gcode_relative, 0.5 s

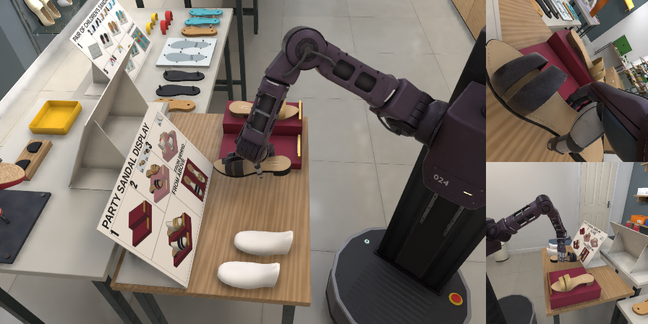R 280 -462 85, -11 14 -98, -79 -62 0, 57, tips 13 5 104, 17 76 105, 3 74 105, -11 73 102, -23 73 92. Base. Camera 835 29 916, -47 -48 -74, -68 73 -5

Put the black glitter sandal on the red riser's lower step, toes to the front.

G91 G1 X-9.8 Y-13.9 Z-1.7 A-0.8 B0.0 C22.0 S42.3
